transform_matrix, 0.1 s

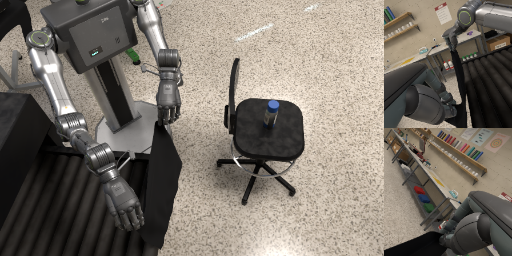R 998 -332 1163, 45 -12 -89, 89 -2 45, 0, tips 17 46 149, 25 60 149, 5 60 150, -15 57 145, -33 60 130. L 710 -44 1162, 12 -32 -94, -84 48 -27, 0, tips 18 -47 149, 25 -62 150, 5 -57 150, -15 -57 145, -33 -60 130. Camera 1396 -335 2145, -48 30 -82, 61 79 -7
right matrix: 0.074 0.891 0.448 0.998 0.992 -0.020 -0.124 -0.332 -0.101 0.453 -0.886 1.163; gripper: 0.000; thumb: 0.017 0.046 0.149; index: 0.025 0.060 0.149; middle: 0.005 0.060 0.150; ring: -0.015 0.057 0.145; little: -0.033 0.060 0.130
left matrix: -0.534 -0.837 0.117 0.710 -0.819 0.478 -0.317 -0.044 0.209 -0.265 -0.941 1.162; gripper: 0.000; thumb: 0.018 -0.047 0.149; index: 0.025 -0.062 0.150; middle: 0.005 -0.057 0.150; ring: -0.015 -0.057 0.145; little: -0.033 -0.060 0.130

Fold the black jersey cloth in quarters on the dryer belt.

right matrix: 0.152 0.913 0.380 0.972 0.973 -0.071 -0.218 -0.358 -0.172 0.402 -0.899 1.154; thumb: 0.020 0.064 0.142; index: 0.024 0.050 0.145; middle: 0.005 0.055 0.147
left matrix: -0.603 -0.797 -0.030 0.685 -0.731 0.568 -0.379 -0.070 0.319 -0.206 -0.925 1.155; thumb: 0.019 -0.066 0.143; index: 0.024 -0.051 0.146; middle: 0.005 -0.052 0.147; little: -0.032 -0.060 0.130
